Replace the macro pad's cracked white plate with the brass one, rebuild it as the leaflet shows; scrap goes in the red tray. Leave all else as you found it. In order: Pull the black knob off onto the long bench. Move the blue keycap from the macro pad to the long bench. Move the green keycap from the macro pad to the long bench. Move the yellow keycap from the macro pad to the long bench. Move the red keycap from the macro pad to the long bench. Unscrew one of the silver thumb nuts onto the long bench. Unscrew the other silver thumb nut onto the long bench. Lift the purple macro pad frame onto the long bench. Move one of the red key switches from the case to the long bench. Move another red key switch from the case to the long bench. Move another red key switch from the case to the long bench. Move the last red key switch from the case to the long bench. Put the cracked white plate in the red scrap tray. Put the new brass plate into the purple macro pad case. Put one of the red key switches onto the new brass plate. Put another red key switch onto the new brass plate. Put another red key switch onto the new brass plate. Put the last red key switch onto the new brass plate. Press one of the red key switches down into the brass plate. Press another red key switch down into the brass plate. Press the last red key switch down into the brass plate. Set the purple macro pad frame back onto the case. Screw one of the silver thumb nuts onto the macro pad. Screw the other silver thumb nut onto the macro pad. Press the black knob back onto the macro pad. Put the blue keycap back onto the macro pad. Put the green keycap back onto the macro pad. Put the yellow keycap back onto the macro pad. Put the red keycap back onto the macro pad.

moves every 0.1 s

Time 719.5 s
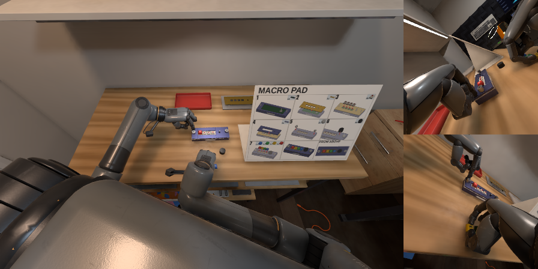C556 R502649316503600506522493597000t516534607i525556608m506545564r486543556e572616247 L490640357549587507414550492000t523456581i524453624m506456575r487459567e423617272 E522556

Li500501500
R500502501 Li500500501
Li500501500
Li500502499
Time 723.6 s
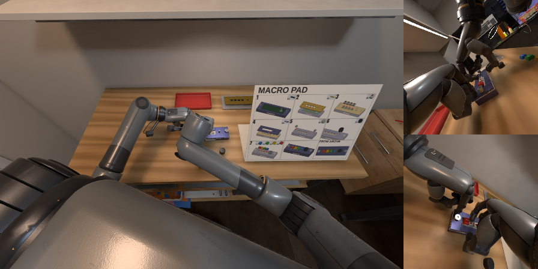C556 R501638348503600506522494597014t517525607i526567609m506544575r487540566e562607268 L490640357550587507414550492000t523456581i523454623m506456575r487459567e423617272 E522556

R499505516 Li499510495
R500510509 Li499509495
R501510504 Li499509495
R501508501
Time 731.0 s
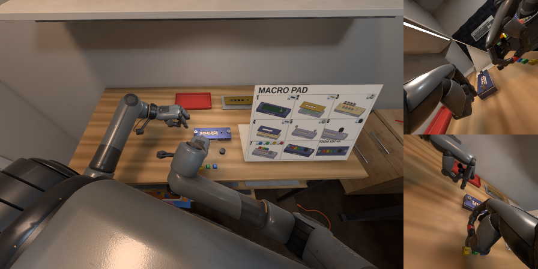C556 R497639324502600507523493597000t516534607i525555608m506545564r486543556e564614255 L483635356549587507414550492000t523456581i523453624m506456575r487459567e419615270 E522556

R495502476 L491499500
R496509482e503503493 L492499499
R497517488499500500500 L492499500
R499519494 L492499500
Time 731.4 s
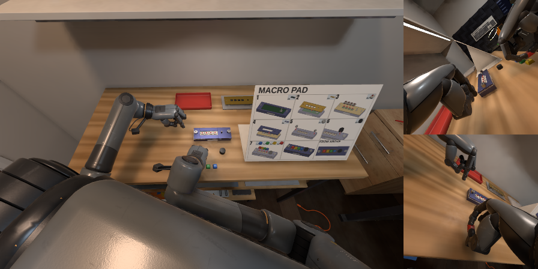C556 R495642316503600506522493597000t516534607i525555608m506545564r486543556e565616251 L479635356549587507414550492000t523456581i523453624m506456575r487459567e418615270 E522556

R500516498 L494499500
R501512500 L496499499
R501508500 L497500499
R500505500
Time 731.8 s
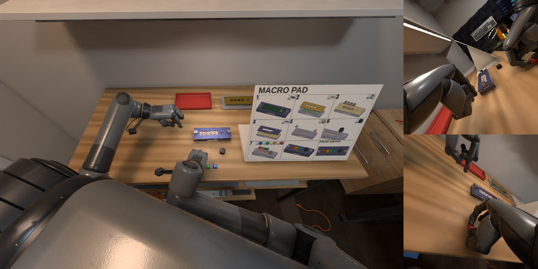C556 R495648315502600506522494597000t516534607i525555608m506545564r486543556e566617250 L477634356549587507414550492000t523456581i523453624m506456575r487459567e417614269 E522556

R500502500
hold
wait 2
R501501500
hold
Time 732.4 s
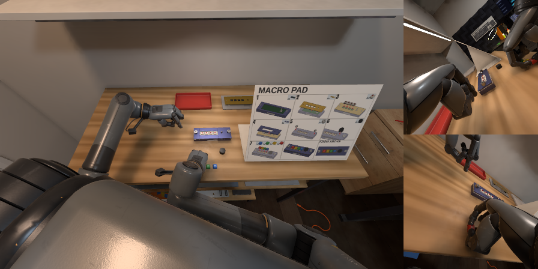C556 R495649315502600506522494597000t516534607i525555608m506545564r486543556e566617249 L477634356549587507414550492000t523456581i523453624m506456575r487459567e417614269 E522556

R500502500
R500502500
hold
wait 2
Rt501502500i500497499
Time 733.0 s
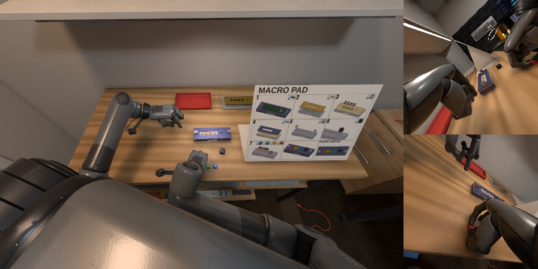C556 R495649315502600506522494597000t516534607i525555608m506545564r486543556e566617249 L477634356549587507414550492000t523456581i523453624m506456575r487459567e417614269 E522556

Rt500500501i500499500
Rt500499500i500501500
Rt500498499i500502499
Rt500498499i500503499
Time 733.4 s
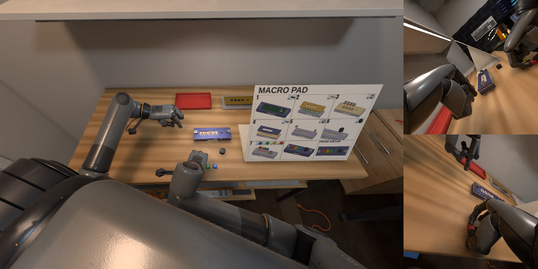C556 R495649315502600506522494597001t516533607i525556609m506545564r486543556e566617249 L477634356549587507414550492000t523456581i523453624m506456575r487459567e417614269 E522556

Rt500497500i500503500
Rt500491502i501511501m500499504r500499504
Rt501492501m500500506r500499505
Rt501495500m500500506r500499505
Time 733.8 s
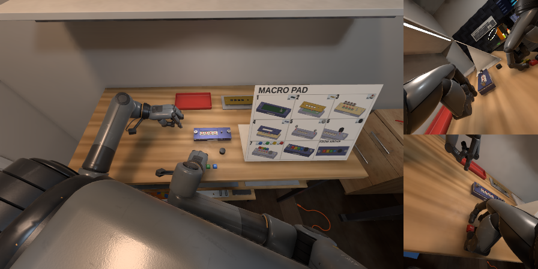C556 R495649316502600506522494597010t516527608i525563609m506544565r487542558e566617249 L477634356549587507414550492000t523456581i523453624m506456575r487459567e417614269 E522556

Rm500500506r500499505
Rm500500505r500499505
Rm500499504r500499504
Rm500500503r500499503
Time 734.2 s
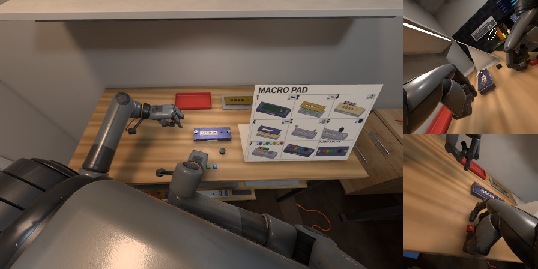C556 R495649316502600506522494597015t517525608i526568609m506544573r487541565e566617249 L477634356549587507414550492000t523456581i523453624m506456575r487459567e417614269 E522556

hold
hold
R500494500
R501487501
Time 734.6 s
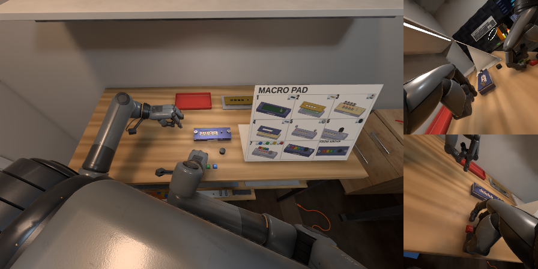C556 R495648316502600506522494597015t517525607i526568609m506544575r487540567e566617249 L477634356549587507414550492000t523456581i523453624m506456575r487459567e417614269 E522556

R501481507
R501480513
R501485522e496494516
R502491528e496492518
